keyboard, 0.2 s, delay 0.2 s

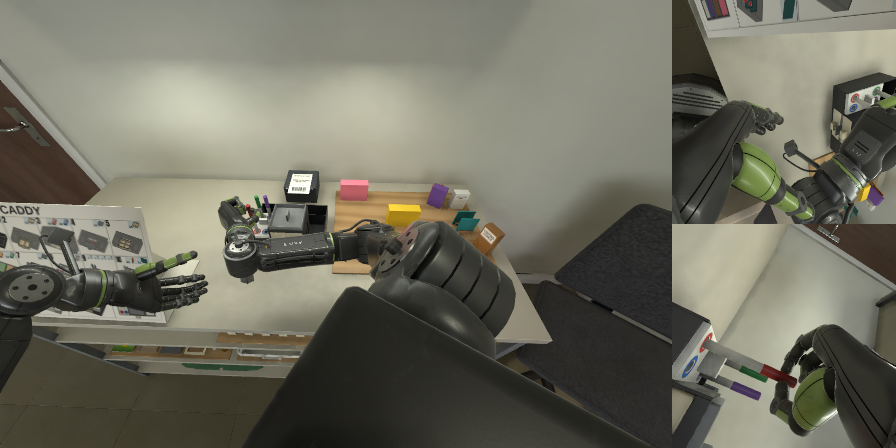R -243 466 500, 28 20 94, -95 -4 30, 2, tips 18 34 106, 19 57 108, 6 45 62, -10 43 56, -22 42 51. L -298 438 275, 83 20 52, 28 -96 -8, 96, tips 15 12 123, 21 -106 124, 4 -106 125, -13 -107 122, -28 -104 102. Base. Head -58 47. Camera 621, 0 73 68, 100 0 0

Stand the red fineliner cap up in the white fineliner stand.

R> f8 x2
